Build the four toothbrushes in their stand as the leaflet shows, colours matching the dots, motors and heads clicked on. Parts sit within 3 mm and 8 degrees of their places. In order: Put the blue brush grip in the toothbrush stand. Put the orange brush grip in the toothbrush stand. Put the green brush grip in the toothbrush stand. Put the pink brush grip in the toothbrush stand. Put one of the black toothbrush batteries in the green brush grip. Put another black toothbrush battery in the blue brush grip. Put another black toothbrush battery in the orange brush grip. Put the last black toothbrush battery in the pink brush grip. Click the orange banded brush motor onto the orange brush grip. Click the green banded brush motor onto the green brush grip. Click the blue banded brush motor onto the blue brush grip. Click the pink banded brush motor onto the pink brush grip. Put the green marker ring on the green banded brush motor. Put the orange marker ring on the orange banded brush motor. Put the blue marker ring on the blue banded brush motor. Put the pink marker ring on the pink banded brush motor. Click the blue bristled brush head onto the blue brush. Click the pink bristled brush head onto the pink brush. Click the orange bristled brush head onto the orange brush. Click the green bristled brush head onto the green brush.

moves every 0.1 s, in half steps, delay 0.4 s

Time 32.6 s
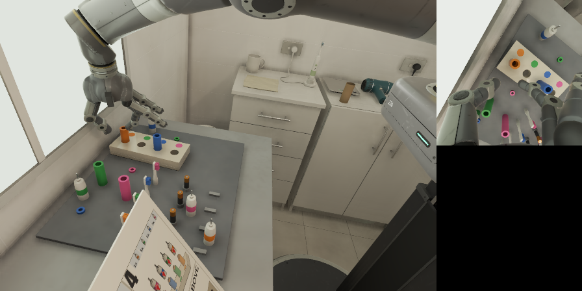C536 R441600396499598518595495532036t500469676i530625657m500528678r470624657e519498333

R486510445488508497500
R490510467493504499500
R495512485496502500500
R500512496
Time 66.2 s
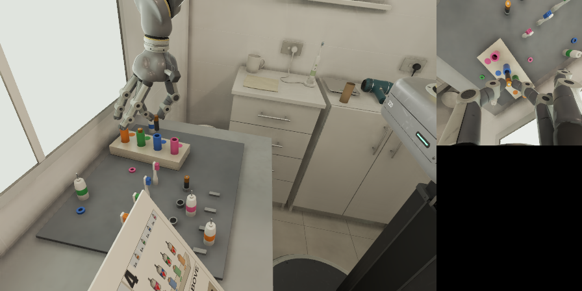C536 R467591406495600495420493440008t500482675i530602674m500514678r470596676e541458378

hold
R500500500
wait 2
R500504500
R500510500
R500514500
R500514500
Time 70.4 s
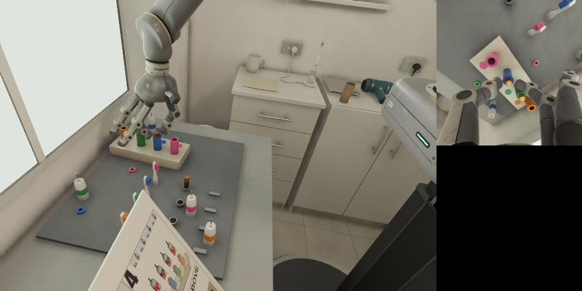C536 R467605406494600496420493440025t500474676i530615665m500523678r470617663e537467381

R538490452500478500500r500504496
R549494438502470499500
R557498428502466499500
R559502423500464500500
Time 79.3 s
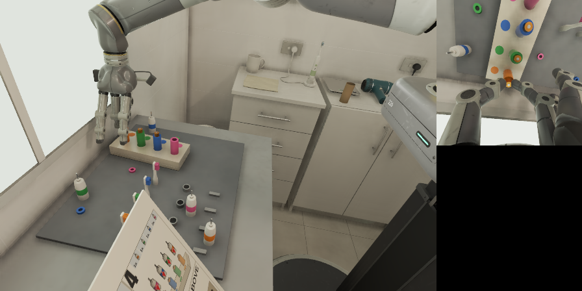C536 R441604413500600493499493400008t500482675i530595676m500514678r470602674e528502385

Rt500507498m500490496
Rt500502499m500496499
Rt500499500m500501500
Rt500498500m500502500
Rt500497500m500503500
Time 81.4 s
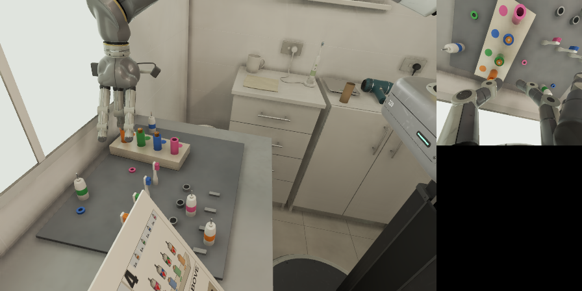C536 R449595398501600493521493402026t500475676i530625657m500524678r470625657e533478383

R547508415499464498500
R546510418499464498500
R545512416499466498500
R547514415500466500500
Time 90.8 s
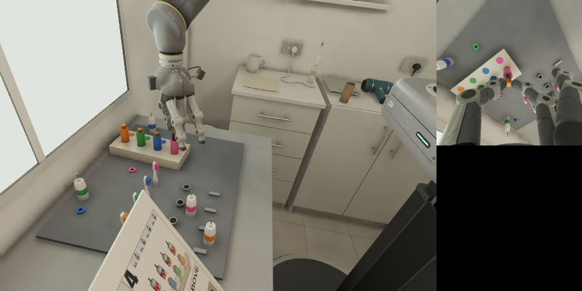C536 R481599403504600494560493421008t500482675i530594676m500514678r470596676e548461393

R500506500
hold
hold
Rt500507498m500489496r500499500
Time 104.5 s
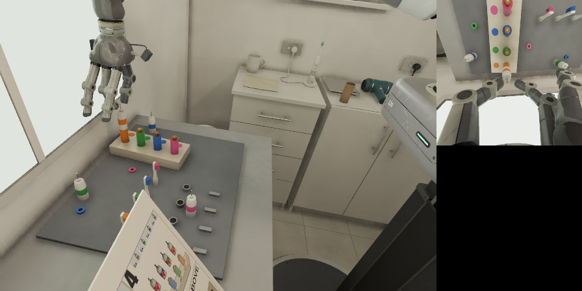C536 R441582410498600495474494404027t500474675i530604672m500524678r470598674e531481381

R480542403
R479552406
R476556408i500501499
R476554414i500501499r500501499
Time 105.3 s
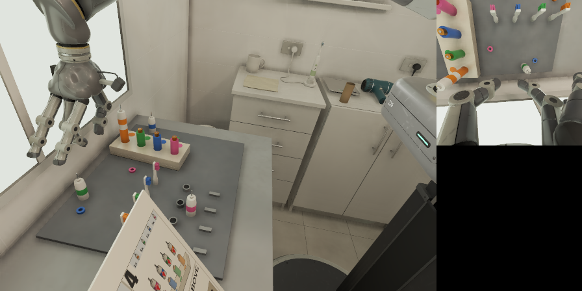C536 R433594371499600495474495404034t500470676i530624658m500528678r470624657e523486362

R498512496
R501506502
hold
R500500500
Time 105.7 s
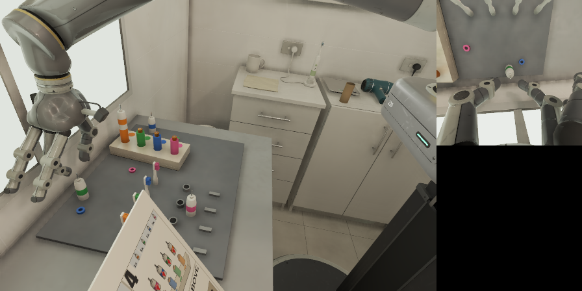C536 R429602360499600495474495404034t500470676i530624657m500528678r470625657e520494357

hold
R500502500
R500510500
R500520500
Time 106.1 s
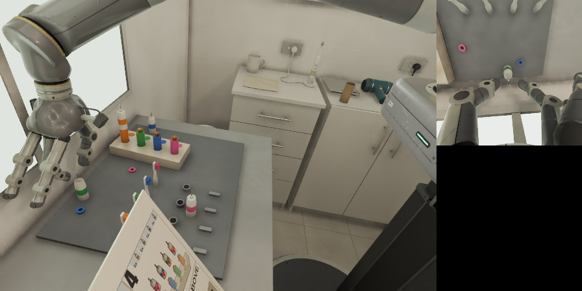C536 R429604360498600495474494404034t500470676i530624657m500528678r470625657e520494357

R500530500
R498536501
R500536500
R500532500
R500524500
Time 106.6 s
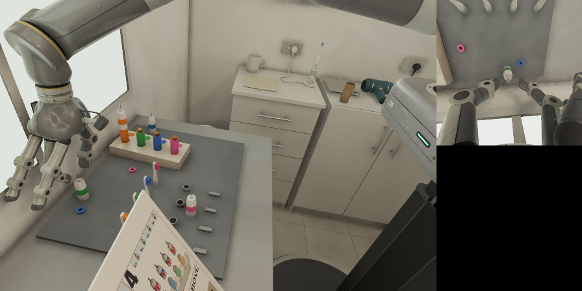C536 R429607360498600495474494404034t500470676i530624657m500528678r470625657e520498357

R500516500
hold
hold
hold
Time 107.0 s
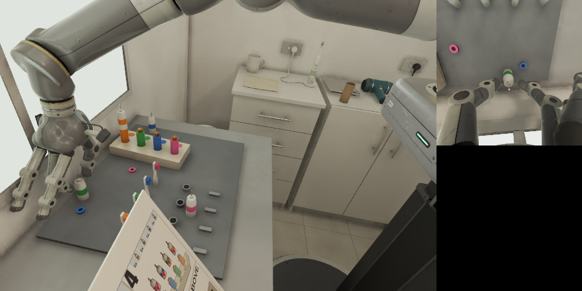C536 R429614360499600495474494404034t500470676i530624657m500528678r470625657e519504357

hold
Rt500503500m500496500
Rt500504500m500495500
R500500500m500495500
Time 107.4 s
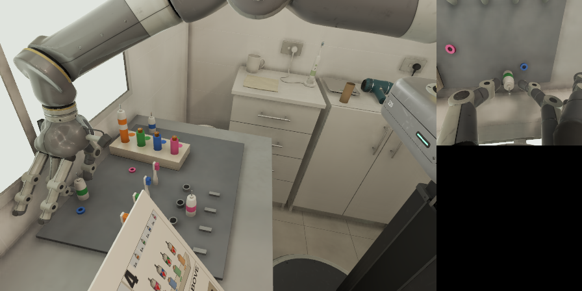C536 R429616360498600495474494404034t500470676i530624657m500528678r470625657e519504357

Rt500504500m500495500
Rt500504500m500495500
Rt500504500m500495500
Rt500504500m500495500
Rt500501500m500495500
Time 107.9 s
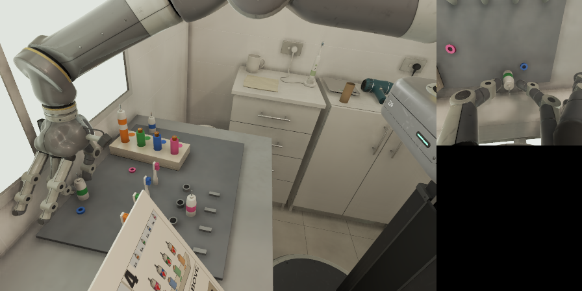C536 R429616360498600495474494404027t500473675i530624657m500524678r470625657e519504357

Rt500505498i500498502m500490496r500498502
Rt500512495i500494505m500480491r500494505
R500498500t500519492i500493506m500472486r500493506
R501482502i500492506m500474487r500492506
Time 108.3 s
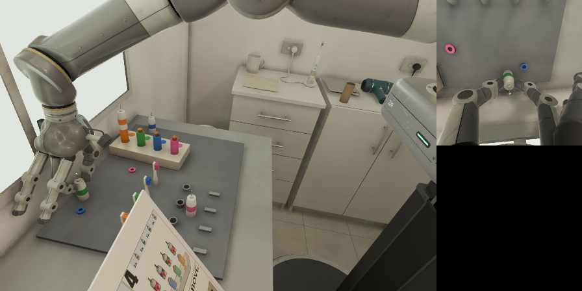C536 R429616360498600495474494404019t500477676i530624657m500519679r470625657e519504357

R502464505500502500500t500519493i500492506m500473488r500492506
R513450518500508500500t500518493i500492506r500492506
R525442537500514500500i500492505m500473487r500492505
R534442557500520500500i500492505r500492505
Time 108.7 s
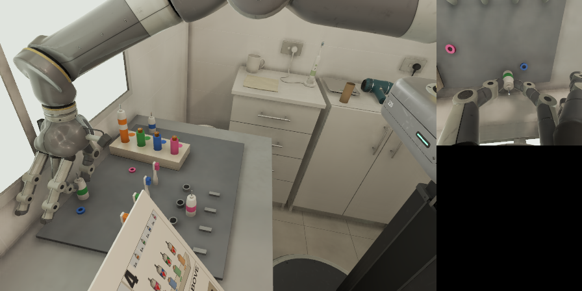C536 R429614360498600495474494404015t500478675i530618662m500517677r470618662e519503357

R542446569499526498500i500492505r500492505
R545454576499530498500i500492505r500492505
R544460579499530498500i500492505r500492505
R543464581499530498500i500492504r500492504
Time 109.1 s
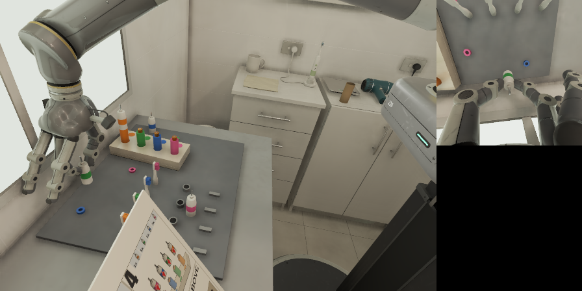C536 R434603367497600495464495407015t500478675i530608669m500517678r470608669e523487362

R541466585499532498500
R539470586499532498500
R537472586502532499500i500497501r500497501
R532476580502528499500
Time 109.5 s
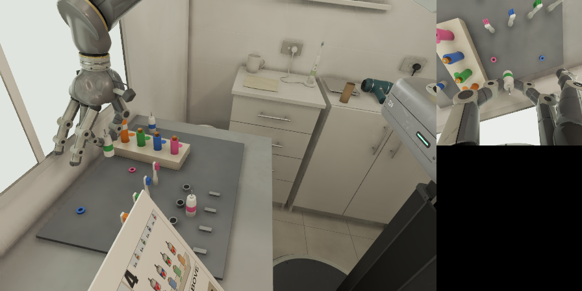C536 R442594382496600495446494416015t500478675i530600674m500517678r470601674e528476368

R523482566499524498500
R516496545499516498500
R509506525500508500500
R504508509
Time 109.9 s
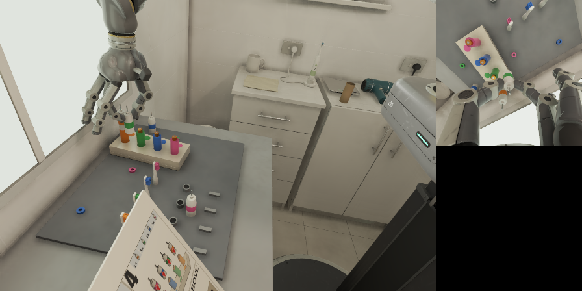C536 R452587403495600497426494433015t500478675i530595676m500517678r470595676e535467377

R501508502502502499500
hold
R499502498
hold
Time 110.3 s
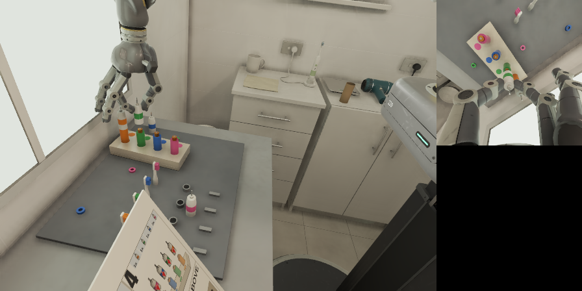C536 R454587410495600496421494440015t500478675i530594676m500517678r470594676e536468379

hold
hold
hold
hold
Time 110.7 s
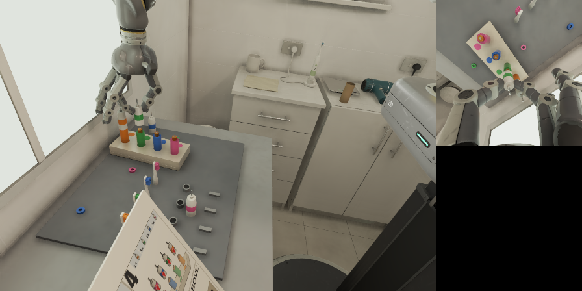C536 R454588410496600497420495440015t500478675i530594676m500517678r470594676e535468379

R500506500
R499512498
R499516498
R498514501
R500512500
R500510500
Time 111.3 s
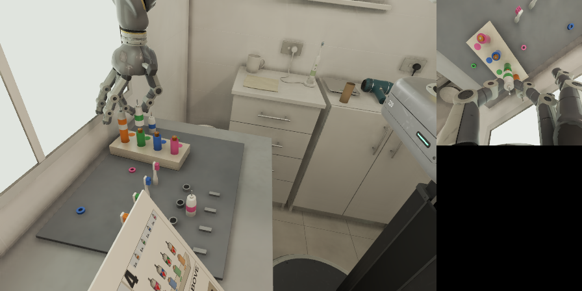C536 R454590409496600497420495440015t500478675i530594676m500517678r470594676e535469379

R500508500
R500506500
R502506499
R502504499
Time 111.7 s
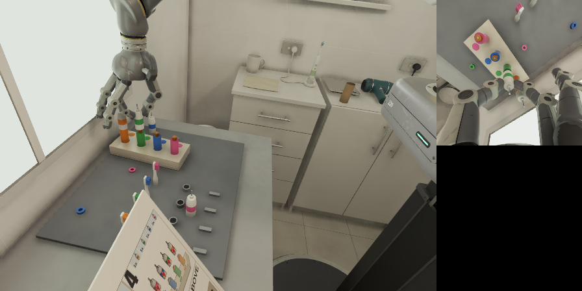C536 R454592409496600497420495440015t500478675i530594676m500517678r470594676e534471380

R500502500
hold
hold
hold
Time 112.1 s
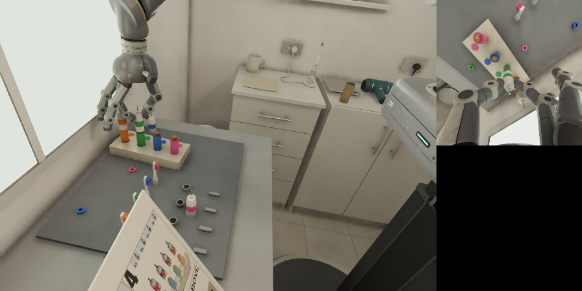C536 R454594409496600497420495440015t500478675i530594676m500517678r470594676e534471380

R500504500
R500508500
R500510500
R500510500
R502510499
R500512500
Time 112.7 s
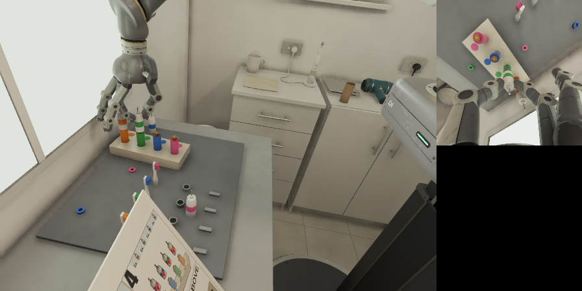C536 R454595409496600497420495440015t500478675i530594676m500517678r470594676e534472380

R500512500
hold
R502508499
R502506499
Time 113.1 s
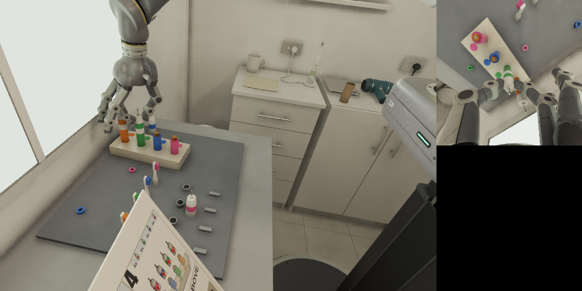C536 R454596409496600497420495440015t500479675i530594676m500517677r470594676e534473380

R502504499
hold
R502502499
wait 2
Rt500513495m500479491
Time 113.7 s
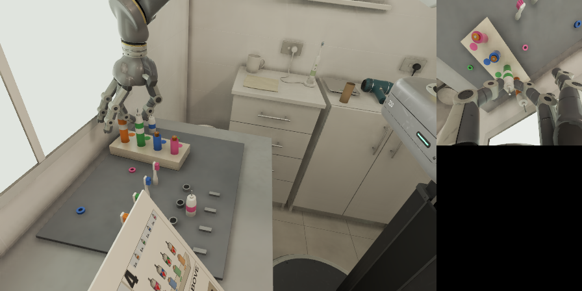C536 R454595410496600497420495440015t500479675i530594676m500517677r470594676e534473380

R500498500t500505499m500493498
R502480499t500499500m500501500
R503460501500502500500t500498500m500502500
R511438506500514500500t500497499m500503499
R523432512500524500500t500496499m500503499
R527446516500532500500t500493500i500514493m500508500r500514493
R528468518497536499500t500495501i500520489r500517491
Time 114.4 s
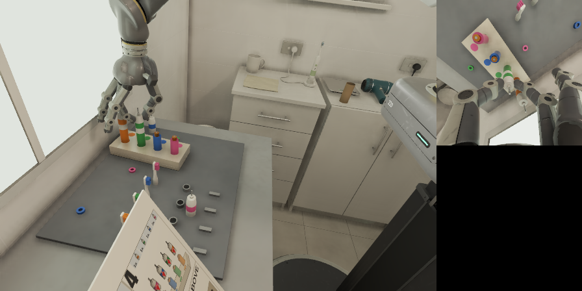C536 R454593409496600497420495440018t500477675i530594676m500519678r470594676e535470380

R525486517497536499500i500522486r500521488e508480490
R522494521499538498500i500516489r500517488
R521498517500538500500i500512491r500513490
R518502520500536500500t500499500i500508494r500508493
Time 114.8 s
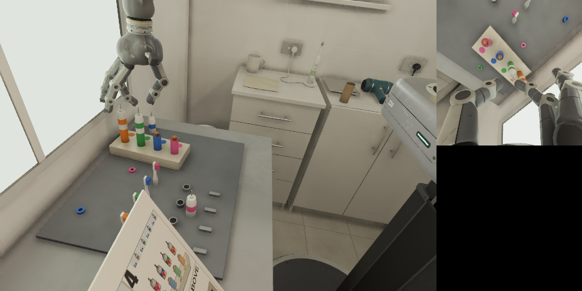C536 R458581412495600498411494454025t500474675i530596675m500522677r470597675e539461378

R516506521500536500500r500505496
R514510520499536498500i500502498
R511512519499536498500
R507514521502536499500
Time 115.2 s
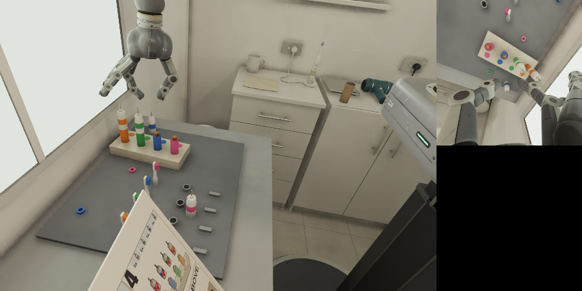C536 R464579416494600499401494485034t500470676i530622660m500527678r470621660e541457376

R504516523502536499500
R502516523500538500500
R500518524500538500500
R497520523500536500500
